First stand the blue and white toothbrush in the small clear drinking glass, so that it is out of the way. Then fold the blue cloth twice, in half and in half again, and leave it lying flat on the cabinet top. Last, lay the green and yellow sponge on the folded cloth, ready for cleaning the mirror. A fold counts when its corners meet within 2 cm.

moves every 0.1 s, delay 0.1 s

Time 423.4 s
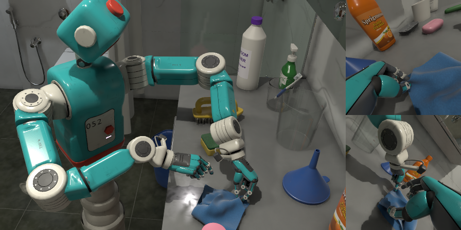C535 R518648396550586512585453478027t510506582i510556583m504529549r493527543l485526539e437636373 L542660388477587457411499546000t507474581i511464582m504470542r494472537l486472534e527615463

hold
R497499500500502501500t500494500i500506500 Lt504488495
R495497498501505502500t500492500i500508500 Lt504493497i501506497m500500501r500500501l500501501
R492496496501509504500 Lt503502500i500498500m500502503r500501502l500501502
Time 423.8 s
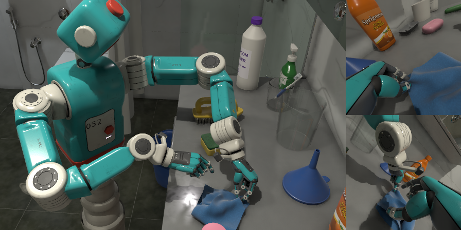C535 R518647396550586511585454476031t510503582i510559583m504529549r493527543l485526539e437635373 L542660388477587457411499546000t507474581i511464582m504470542r494472537l486472534e527615463

R489495495502512507500 L498497500t503508501i499492501m500501506r500501505l500501504
R488494494503515508500 L498491501t502510501i498491501r500501503l500501504
R487494494503516509500 L499486501i499492501
R487495494502517509500 L498484502t500503500i500497500r500500503
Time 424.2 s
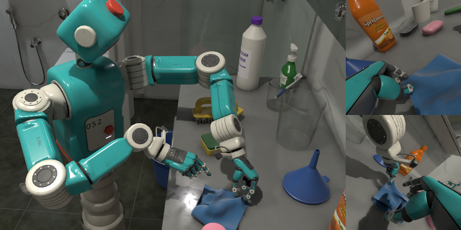C535 R514646393542590505583463459039t510498582i510564583m504529549r493527543l485526539e438633373 L542658388477587457411499546008t510481582i510457583m504472547r494473541l486474538e527614463

R488495494502517509500 L497484503m500500501r500500501
R488495494503517509500 L496486506498502501500r500500502
R487495494503517510500 L495488509496505502500e500495510
R487495494503517510500 L493492514494509504500
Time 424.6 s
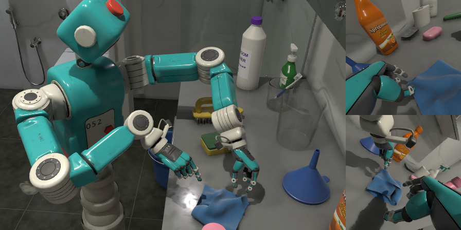C535 R509644390530595500575476438039t510498582i510564583m504529549r493527543l485526539e441629373 L542652390476586456412499547010t510483582i510455583m504472549r494473543l486474539e527612466

R487496494502517509500 L492494518493511506500
R488496494502517509500e506487502 L491495521491512507500
R489496495503516509500e507480503 L489495521490513507500
R490495495503517509500e506478503 L487498519491512506500
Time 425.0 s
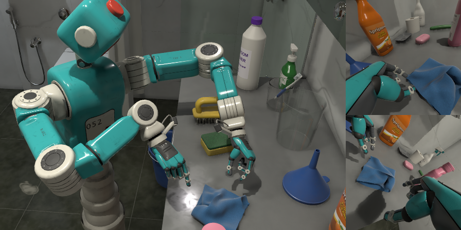C535 R504642388516599497560488421039t510498582i510564583m504529549r493527543l485526539e444625375 L539649397461578451421499561010t510483582i510455583m504472549r494473544l486474539e527613476

R491495495503517509500e507477505 L485500515492510505500
R492496494503517509500e506480505 L482503506495506503500
R493497494504517507500e506484506 L481505499t500495500i500504500e500501500
R494498495506517502500e503487504 L486504497500501500500e501501495
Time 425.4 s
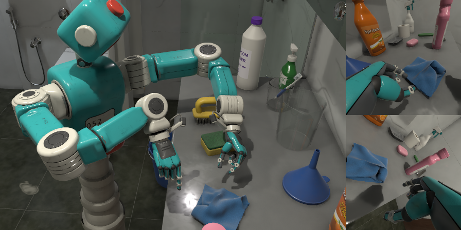C535 R501641385503600500539499408039t510498582i510564583m504529549r493527543l485526539e446615376 L533650401451570449429500570010t510483582i510455583m504472549r494473544l486474539e526616484

R494498496507516498500e499487502 L493501499i500504500e501499496
R494498497508516496500e496488500 Lt500496500i500504500
R495498496509517495500e496489500 Lt500496500i500504500
R495498496509517495500e497488501 Lt500496500i500504500
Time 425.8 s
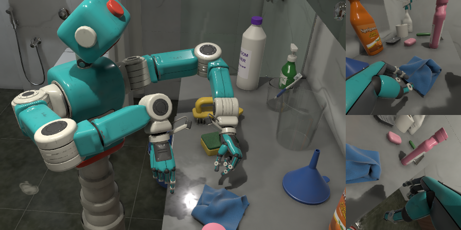C535 R499640384506599510515509402039t510498582i510564583m504529549r493527543l485526539e446610377 L531651401450571450429500570001t510477582i510460583m504472549r494473544l486474539e526616483

R495499497509517495500e496491500 Lt500496500i501505500
R496499497509517495500e498499499 Lt500495500i501504500
R496499498508517495500e499501499 Li501505500
R496499498508517496500e498497500 Lt500494498i500506498
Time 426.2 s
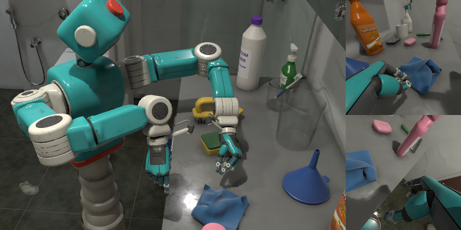C535 R498640382517596520491522403039t510498582i510564583m504529549r493527543l485526539e444606377 L531651401450571450429500570000t510473582i511464583m504472549r494473544l486474539e526616483

R496499499509516496500 Lt501489495i502512495m500500498r500500498l500500499
R497499499509516495500 Lt502484494i503515493l501500498
R497500498509517495500 Lt502488496i502509496m500500498
R498500498508517495500 Lt502491498i501505498m500500498r500500498
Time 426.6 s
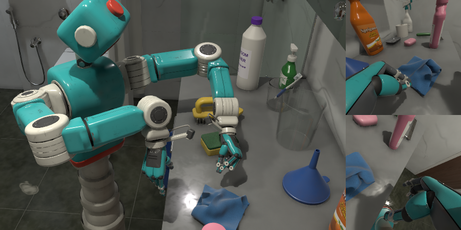C535 R498639382529592526470535411039t510498582i510564583m504529549r493527543l485526539e442606376 L531651401450571450429500570000t508472582i511469582m504472547r494473542l486474537e526616483

R499501498508517495500 Lt505483493i503514493l500500499
R499501498509517496500 Lm500500498r499500498l500500498
R499501499509516496500 Lt504483494m500500498
R499501500509516495500 Lt504497499i500502499l500499499
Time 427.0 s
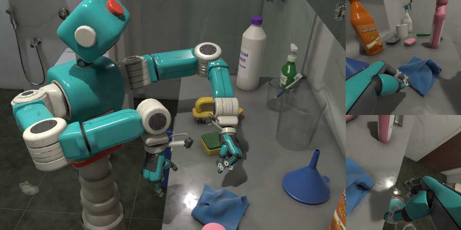C535 R499640381542586529452548426039t510498582i510564583m504529549r493527543l485526539e442607375 L531651401450571450429500570000t506469581i512470582m504471545r494473540l486474536e526616483

R499502501509517495500 Lt505501501i500497501m500500501r500499501l500500501
R500502501508517495500 Lm500500502r500500502l500500502
R501502501508517495500 Lt506484494i503513493r500500501
R501502500509517496500 Lt505490497i501508497m500500499l501500500
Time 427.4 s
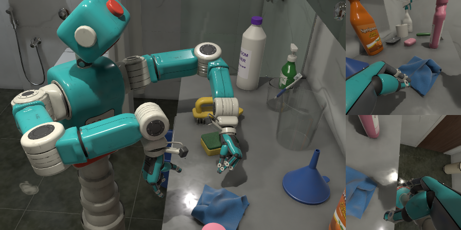C535 R500641381555579527440560446039t510498582i510564583m504529549r493527543l485526539e441609374 L531651401450571450429500570000t506471582i512468582m504471546r493473541l486474537e526616483

R502502500509517496500 Li501507497m500500499r500499499l500500499
R502502501509516495500 Lt505496499i500502499
R501503502508516495500 Lt505501501i500498501m500501502r500500501l500500501
R501503502508517495500 Lr500501502l500500502
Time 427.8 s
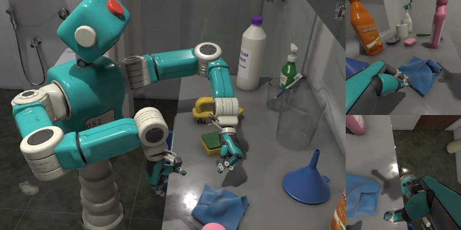C535 R502642381566572523434569471039t510498582i510564583m504529549r493527543l485526539e440612373 L531651401450571450429500570000t505469582i512470582m504471545r493473540l486474536e526616483

R502503503509517495500 Lt505494498i501505498
R503504504509517495500 Lt504497499i500501499r500500501
R504504504509517496500 Lt504499500i499499500m500500502r500500501
R504504504509516496500 Lt505494498i501504498l501500501
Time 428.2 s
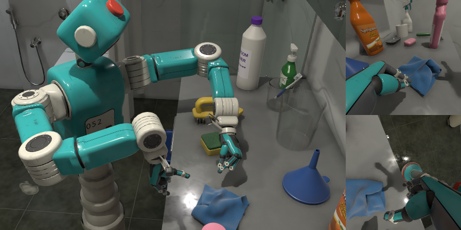C535 R504643382575565513435576497039t510498582i510564583m504529549r493527543l485526539e439614372 L531651401450571450429500570000t506470582i512469582m504472547r493473542l486474538e526616483

R504504504508515495500 Lt506484494i503513494m500500498r500500498l501500498
R502503502505510497500 Lm500500498r500500498l501500498
Li502512494m500500498
Lt505502501i500496501m500500498r500500498l500500499
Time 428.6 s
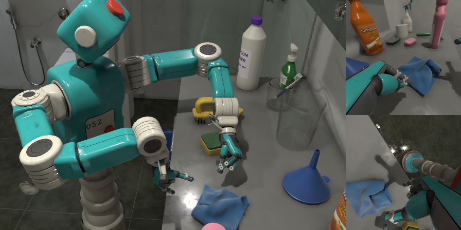C535 R506645383579560506439578515039t510498582i510564583m504529549r493527543l485526539e439617372 L531651401450571450429500570000t505468581i512472581m504471547r493474541l486474537e526616483

Li499495502m500501499r500499500l500500501
Lm500501501r500500501
Lt506486494i502511494m500500499r500499500l500499500
L498500500m500500498r500500498l500500498
Lt505497500i500501500r500500498l500500499
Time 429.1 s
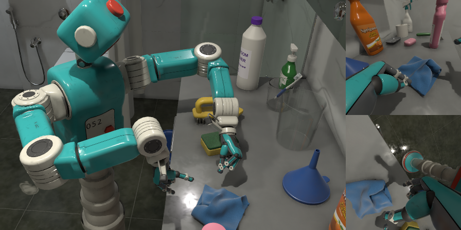C535 R506645383579560506439578515039t510498582i510564583m504529549r493527543l485526539e439617372 L531651401450571450429500570000t505467581i512473580m504471546r494473541l486473537e526616483

Lt504504502i499493503m500501500r500500501l500500501
Lm500501502r500500503l500500502
Ll500501502
Lm500500502r500500502l500501502
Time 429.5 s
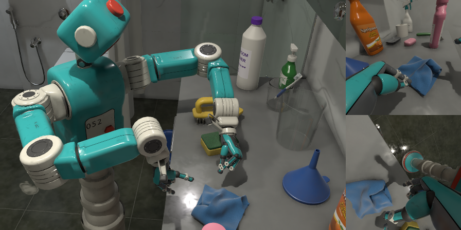C535 R506645383579560506439578515039t510498582i510564583m504529549r493527543l485526539e439617372 L531651401450571450429500570000t505469581i512471581m504471547r494473541l486474537e526616483

Lm500500502
Lr500500501
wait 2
R500501502502504498500
R503503503505511497500
R505504503508516496500
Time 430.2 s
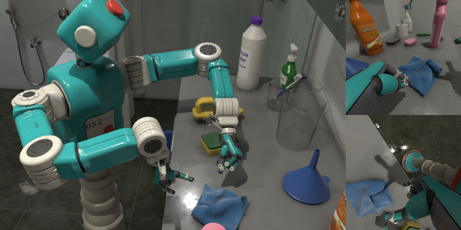C535 R506645383580560505441579517039t510498582i510564583m504529549r493527543l485526539e439617372 L531651401450571450429500570000t505469582i512470582m504471548r494473543l486474539e526616483

R506504503509517495500
R506504504509517495500
R506504504509517495500
R505505504509517495500
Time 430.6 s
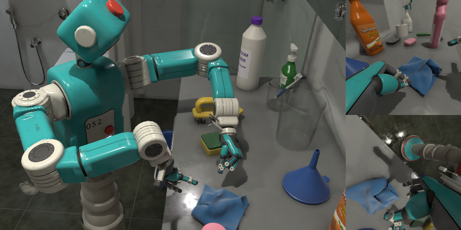C535 R509647384583555492452578540039t510498582i510564583m504529549r493527543l485526539e440619372 L531651401450571450429500570000t505469582i512470582m504471548r494473543l486474539e526616483

R505504504508517495500
R504504504508516496500
R504503504507514496500
R503502503506510497500
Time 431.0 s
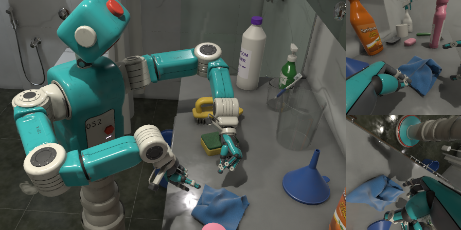C535 R512648385583551478470575559039t510498582i510564583m504529549r493527543l485526539e440622372 L531651401450571450429500570000t505469582i512470582m504471548r494473543l486474539e526616483

R502501502504506498500
R500500501502504499500
R500500501501504499500
R499500500501503499500
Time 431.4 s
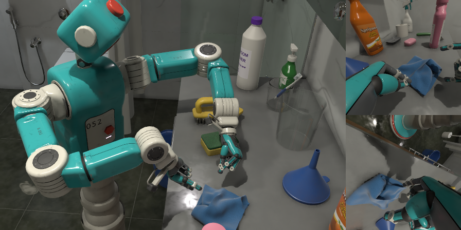C535 R514649385582550472479571567039t510498582i510564583m504529549r493527543l485526539e440623372 L531651401450571450429500570000t505469582i512470582m504471548r494473543l486474539e526616483

hold
R498500500
hold
hold
R498499501
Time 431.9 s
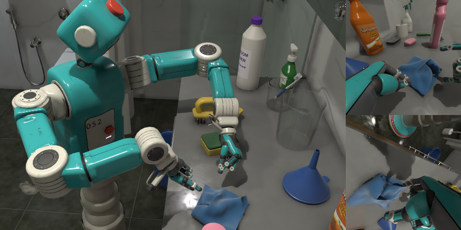C535 R514650385581550470481571568039t510498582i510564583m504529549r493527543l485526539e440624373 L531651401450571450429500570000t505469582i512470582m504471548r494473543l486474539e526616483

hold
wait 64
R499503502499503498500 L496501499
R500507503497508497500 L495503498
R501511504496512496500e504500502 L493504497
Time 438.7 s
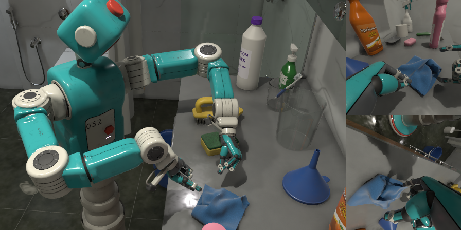C535 R514650386581548467485572568039t510498582i510564583m504529549r493527543l485526539e440624372 L530651401450571450429500570000t505469582i512470582m504471548r494473543l486474539e526616483

R501512504496513495500e503503502 L493503497
R501509503496509495500 L494503497
R502505501498505497500 L494502497
R504502498499503499500 L494502497
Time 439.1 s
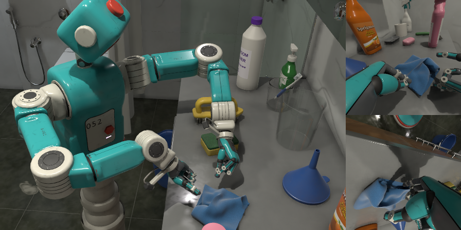C535 R515655386578541452499576565039t510498582i510564583m504529549r493527543l485526539e441625373 L529653399450571450429500570000t505469582i512470582m504471548r494473543l486474539e526616482

R506500496 L495502497
R506499495 L495501497500499500500
R506500496 L495501497
R506500496 L494501498
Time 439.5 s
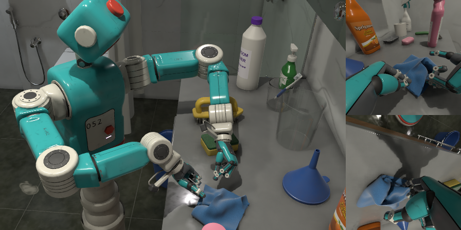C535 R518655385577541451501577564039t510498582i510564583m504529549r493527543l485526539e443625374 L528654398450571449429500570000t505469582i512470582m504471548r494473543l486474539e526616480

R506499494 L494501498
R504498493 L493503497
R502499492 L492504496
R500499492 L492505495
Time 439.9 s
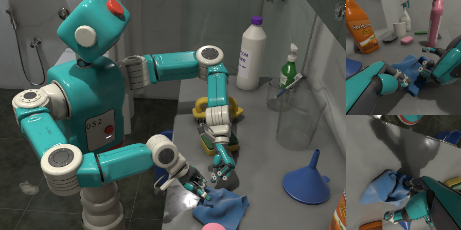C535 R521655382577541451501576564039t510498582i510564583m504529549r493527543l485526539e445625376 L526655396451571449428500570000t505469582i512470582m504471548r494473543l486474539e527616479

R498500492 L492506496
L494505498
hold
hold
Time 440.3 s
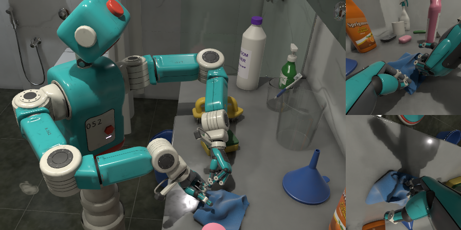C535 R521655379577541451501576564039t510498582i510564583m504529549r493527543l485526539e445626375 L524657395451570449428500570000t505469582i512470582m504471548r494473543l486474539e527618477

hold
hold
R498499500
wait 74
L496499496
L494499492
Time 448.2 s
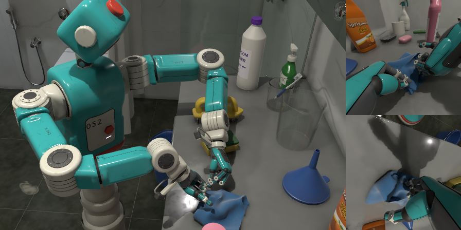C535 R521655379577541451501577564039t510498582i510564583m504529549r493527543l485526539e445626375 L524657395451571449428500570000t505469582i512470582m504471548r494473543l486474539e527618477

L493500491
L494501492
L496503496
L497505499
